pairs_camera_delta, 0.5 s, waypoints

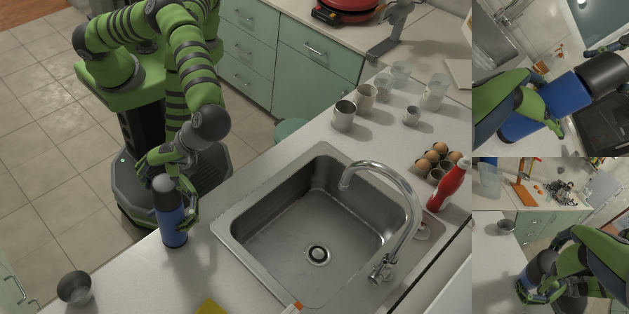R -165 73 982, -4 66 75, -98 -18 11, 77, tips 13 -2 146, 22 89 145, 5 90 145. L -191 166 1085, -47 67 -57, -88 -36 30, 76, tips 14 3 146, 23 -87 145, 6 -88 145. Camera 1046, 1 -65 -76

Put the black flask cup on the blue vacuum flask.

R: position x=+1 y=+3 z=+0 rotation rx=-0.1 ry=+10.9 rz=+11.1 grip=-15 thumb thumb_x=+3 thumb_y=+26 thumb_z=+3 index index_x=-2 index_y=-26 index_z=-4 middle middle_x=+0 middle_y=-12 middle_z=-2 | L: position x=-1 y=+0 z=-1 rotation rx=-0.2 ry=+0.1 rz=-0.3 grip=-13 thumb thumb_x=+2 thumb_y=-23 thumb_z=+3 index index_x=-1 index_y=+27 index_z=-5 middle middle_x=+0 middle_y=+14 middle_z=-3
